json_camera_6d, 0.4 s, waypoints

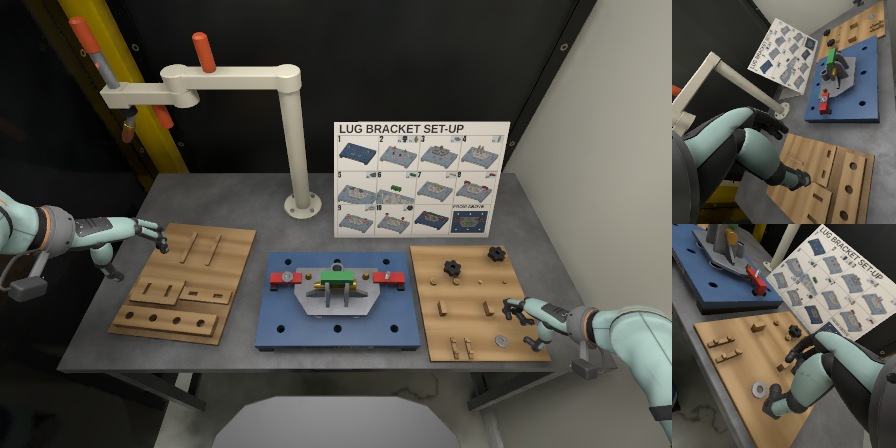R 353 208 610, -16 67 73, -39 -72 58, 23, tips 13 15 91, 14 63 91, 5 37 62. L -316 59 500, 1 63 78, -64 60 -48, 60, tips 13 -3 104, 20 -75 105, 5 -76 105. Base. Head 0 50. Camera 690, 0 -62 -78
{"right": {"position": [0.353, 0.208, 0.610], "rotation": [-0.908, 0.186, -0.376, -0.386, -0.721, 0.575], "gripper": 0.023, "thumb": [0.013, 0.015, 0.091], "index": [0.014, 0.063, 0.091], "middle": [0.005, 0.037, 0.062]}, "left": {"position": [-0.316, 0.059, 0.500], "rotation": [0.766, 0.497, -0.408, -0.642, 0.599, -0.479], "gripper": 0.060, "thumb": [0.013, -0.003, 0.104], "index": [0.020, -0.075, 0.105], "middle": [0.005, -0.076, 0.105]}, "base": [0.000, 0.000, 0.000], "head": [0.002, 0.871]}

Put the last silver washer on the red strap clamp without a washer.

{"right": {"position": [0.353, 0.231, 0.639], "rotation": [-0.909, 0.188, -0.371, -0.384, -0.721, 0.577], "gripper": 0.023, "thumb": [0.013, 0.013, 0.091], "index": [0.014, 0.065, 0.091], "middle": [0.005, 0.036, 0.062]}, "left": {"position": [-0.316, 0.059, 0.500], "rotation": [0.766, 0.496, -0.408, -0.642, 0.599, -0.478], "gripper": 0.060, "thumb": [0.013, -0.003, 0.104], "index": [0.020, -0.076, 0.105], "middle": [0.005, -0.075, 0.105]}, "base": [0.000, 0.000, 0.000], "head": [0.001, 0.871]}
